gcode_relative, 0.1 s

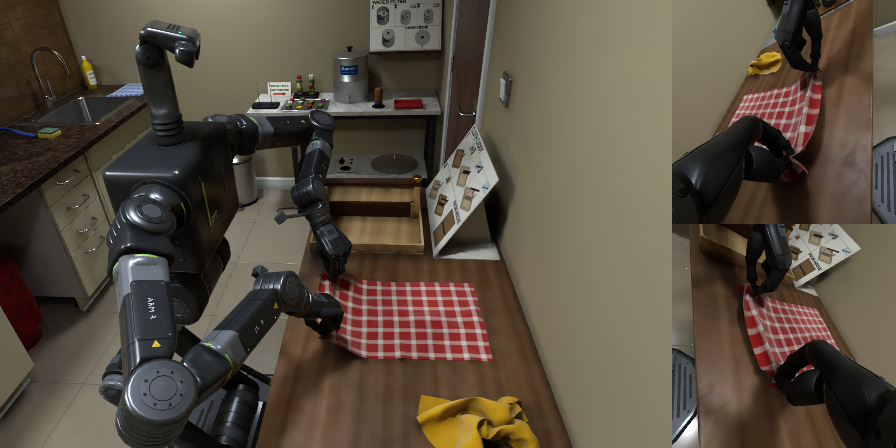R 313 -140 70, -1 -1 -100, 69 73 -1, 0, tips 19 50 121, 22 54 125, 7 53 124, -10 43 56, -22 42 51. L 312 69 71, -1 1 -100, -69 72 1, 0, tips 15 -46 122, 24 -56 126, 6 -48 123, -10 -43 56, -22 -42 51. Base. Camera 458 -876 833, -11 84 -54, 99 11 -4

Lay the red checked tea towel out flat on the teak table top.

T1 G91 G1 X-4.6 Y0.0 Z-1.2 A-0.5 B0.4 C0.2 S0.0
T2 G91 G1 X-4.9 Y0.4 Z-1.2 A0.3 B0.2 C-0.9 S0.0
